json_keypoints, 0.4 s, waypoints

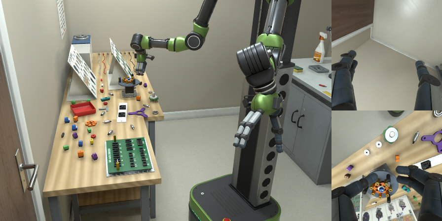R 378 -571 966, 0 0 -100, 65 76 0, 36, tips 0 -26 130, 12 26 131, -12 27 131. L 532 686 1184, 33 34 -88, -94 6 -33, 126, tips 0 75 145, 12 -74 147, -12 -74 147. Base. Camera 1101 1258 1654, -40 -81 -43, -90 44 1
{"right": {"points": [378.2, -570.4, 1085.7, 360.1, -591.8, 965.8, 396.0, -549.4, 965.7], "thumb": [0.0, -26.3, 130.0], "index": [11.5, 25.9, 131.3], "middle": [-11.5, 26.8, 131.4]}, "left": {"points": [491.8, 644.6, 1289.3, 463.1, 690.5, 1159.6, 600.6, 681.3, 1208.3], "thumb": [0.0, 75.2, 145.4], "index": [11.5, -74.1, 146.5], "middle": [-11.5, -74.1, 146.5]}, "base": [0.0, 0.0, 0.000]}

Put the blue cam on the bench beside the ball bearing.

{"right": {"points": [437.6, -657.4, 1080.0, 423.0, -675.4, 960.1, 452.4, -640.7, 960.0], "thumb": [0.0, -21.8, 129.8], "index": [11.5, 21.4, 130.2], "middle": [-11.5, 20.4, 129.8]}, "left": {"points": [491.8, 643.9, 1289.7, 463.2, 689.9, 1160.1, 600.6, 680.6, 1208.8]}}
